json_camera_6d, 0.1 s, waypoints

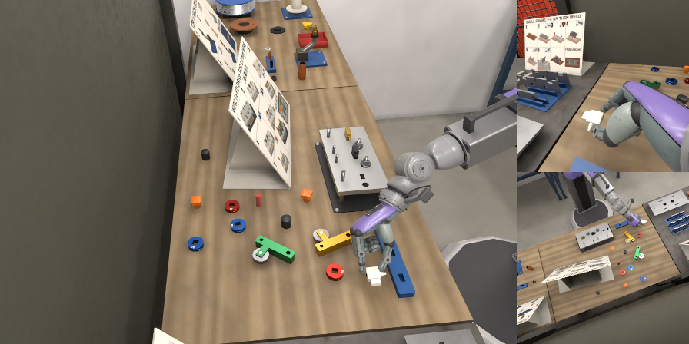R 243 200 902, 8 100 1, -100 8 -3, 6, tips 16 30 122, 15 70 123, 7 33 79, -8 29 71, -17 31 63. Base. Camera 834, -5 -74 -67
{"arm": {"position": [0.243, 0.200, 0.902], "rotation": [0.031, 0.007, -0.999, -0.996, 0.084, -0.031], "gripper": 0.006, "thumb": [0.016, 0.030, 0.122], "index": [0.015, 0.070, 0.123], "middle": [0.007, 0.033, 0.079], "ring": [-0.008, 0.029, 0.071], "little": [-0.017, 0.031, 0.063]}, "base": [0.000, 0.000, 0.000]}

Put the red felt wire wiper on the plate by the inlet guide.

{"arm": {"position": [0.243, 0.198, 0.899], "rotation": [0.034, 0.022, -0.999, -0.996, 0.083, -0.032], "gripper": 0.000, "thumb": [0.016, 0.035, 0.120], "index": [0.016, 0.066, 0.122], "middle": [0.007, 0.033, 0.079], "ring": [-0.008, 0.029, 0.071], "little": [-0.016, 0.031, 0.064]}, "base": [0.000, 0.000, 0.000]}
